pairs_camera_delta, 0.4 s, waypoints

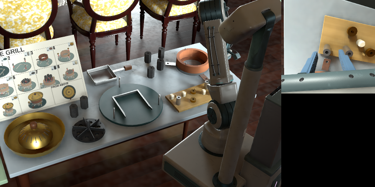R 376 -100 1997, -3 77 63, -71 43 -56, 50. Base. Camera 1259, 3 -77 -63

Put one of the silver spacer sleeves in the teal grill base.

position x=+0 y=-4 z=+5 rotation rx=-0.1 ry=+0.0 rz=+0.0
